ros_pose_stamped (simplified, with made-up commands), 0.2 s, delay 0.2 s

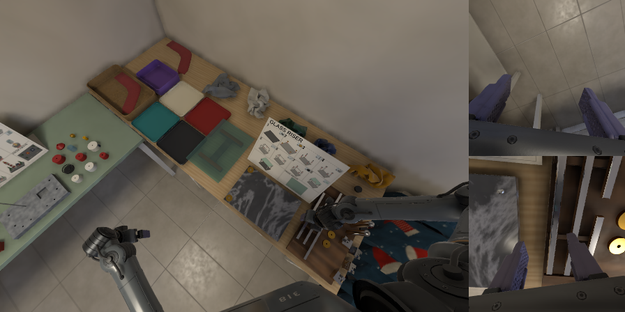R 144 -366 94, -1 0 -100, -65 -76 0, 54. L 304 395 162, 0 0 -100, 0 100 0, 94. Base. Head -17 68. Camera 215 -17 985, 36 -11 -92, -30 -96 0
right_pose: {position: {x: 0.1444, y: -0.3663, z: 0.0942}, orientation: {x: 0.938, y: -0.346, z: -0.002, w: 0.002}}
right_gripper: {position: 0.0545}
left_pose: {position: {x: 0.3044, y: 0.3954, z: 0.1623}, orientation: {x: 0.000, y: 1.000, z: -0.001, w: 0.000}}
left_gripper: {position: 0.0940}
base: {forward: 0.0000, left: 0.0000, turn_left: 0.000}
head: {pan: -0.301, tilt: 1.179}

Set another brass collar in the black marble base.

right_pose: {position: {x: 0.0396, y: -0.4183, z: 0.0969}, orientation: {x: 0.938, y: -0.346, z: 0.002, w: -0.002}}
left_pose: {position: {x: 0.3044, y: 0.3951, z: 0.1624}, orientation: {x: 0.000, y: 1.000, z: 0.000, w: 0.000}}
base: {forward: 0.0000, left: 0.0001, turn_left: 0.000}
